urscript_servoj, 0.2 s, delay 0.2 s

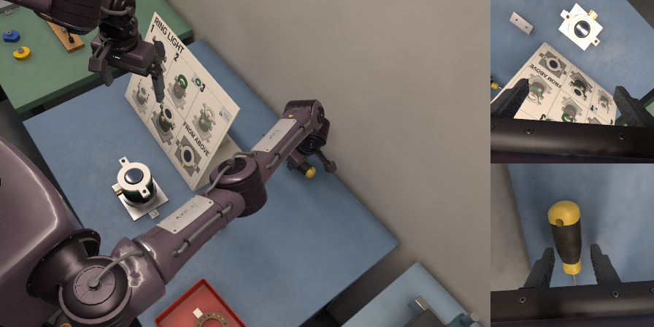R joints 83 6 -121 19 -58 33 32, 700 -195 908, 13 18 -98, -99 12 -11, 46. L joints 153 22 -118 107 -72 54 10, 403 74 1263, 0 0 -100, -34 94 0, 110. Torso joints 799. Base. Camera 73 -474 1937, 43 32 -85, 64 -77 4
servoj([1.4490, 0.1094, -2.1096, 0.3383, -1.0181, 0.5793, 0.5651]) # right
rq_move(149) # right
servoj([2.6678, 0.3772, -2.0510, 1.8760, -1.2616, 0.9437, 0.1711]) # left
rq_move(0) # left
set_torso([0.799])
set_base([0.000, 0.000, 0.0000])

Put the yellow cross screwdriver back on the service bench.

servoj([1.5225, 0.2193, -1.9770, 0.5120, -1.1041, 0.4486, 0.5384]) # right
set_base([0.000, 0.000, 0.0002])
